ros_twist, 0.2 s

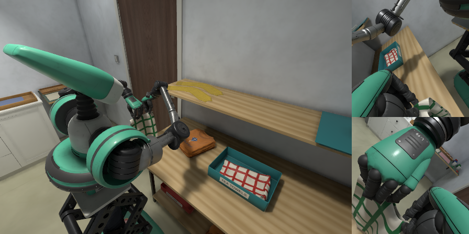R 429 178 284, -1 2 -100, -23 97 2, 0, tips 16 34 124, 21 49 125, 3 47 125, -12 47 122, -28 49 109. L 326 171 281, -1 -2 -100, -9 100 -2, 0, tips 14 -31 124, 21 -45 124, 2 -46 125, -12 -46 121, -27 -49 109. Base. Camera -120 -588 786, 63 59 -51, 68 -74 -1

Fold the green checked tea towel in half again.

right_twist: {linear: {x: 0.000, y: 0.000, z: 0.000}, angular: {x: 0.00, y: 0.00, z: 0.00}}
right_gripper: {position: 0.000}
right_thumb: {thumb_x: 0.000, thumb_y: 0.000, thumb_z: 0.000}
right_index: {index_x: 0.000, index_y: 0.000, index_z: 0.000}
right_middle: {middle_x: 0.000, middle_y: 0.000, middle_z: 0.000}
right_ring: {ring_x: 0.000, ring_y: 0.000, ring_z: 0.000}
right_little: {little_x: 0.000, little_y: 0.000, little_z: 0.000}
left_twist: {linear: {x: 0.000, y: 0.000, z: 0.000}, angular: {x: 0.00, y: 0.00, z: 0.00}}
left_gripper: {position: 0.000}
left_thumb: {thumb_x: 0.000, thumb_y: 0.000, thumb_z: 0.000}
left_index: {index_x: 0.000, index_y: 0.000, index_z: 0.000}
left_middle: {middle_x: 0.000, middle_y: 0.000, middle_z: 0.000}
left_ring: {ring_x: 0.000, ring_y: 0.000, ring_z: 0.000}
left_little: {little_x: 0.000, little_y: 0.000, little_z: 0.000}
cmd_vel: {linear: {x: 0.000, y: 0.000}, angular: {z: 0.00}}
